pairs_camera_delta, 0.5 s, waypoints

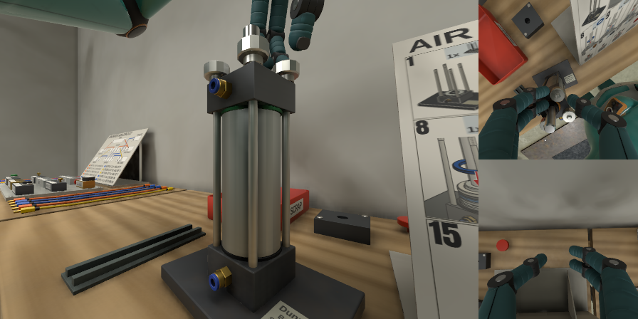R 500 -137 148, 19 94 28, 83 -1 -56, 33, tips 0 -26 145, 12 24 146, -12 24 146. L 44 -106 173, 1 100 0, 25 0 -97, 26, tips 0 22 145, 12 -21 146, -12 -21 146. Base. Head 34 0. Camera 128, 0 -100 0

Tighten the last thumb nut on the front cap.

R: position x=+0 y=+0 z=+0 grip=+1 thumb thumb_x=+0 thumb_y=+0 thumb_z=+0 index index_x=+0 index_y=+0 index_z=+0 middle middle_x=+0 middle_y=+0 middle_z=+0 | L: position x=+2 y=+14 z=-1 rotation rx=+0.0 ry=+0.1 rz=+0.0 grip=-1 thumb thumb_x=+0 thumb_y=+0 thumb_z=+0 index index_x=+0 index_y=+0 index_z=+0 middle middle_x=+0 middle_y=+0 middle_z=+0 | base forward=+0 left=+0 turn_left=+0.0
